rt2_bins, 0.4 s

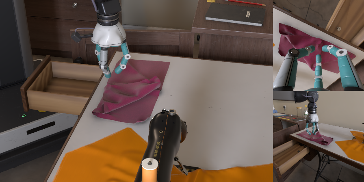R 932 23 830, 1 0 -100, -64 76 0, 24, tips 0 -20 146, 17 10 147, -17 10 147. Camera 1883 -502 1458, -71 46 -54, 54 84 0

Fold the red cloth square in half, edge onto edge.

0 135 123 128 128 128 138 216 128 128 128 127 127 128 129 127 128
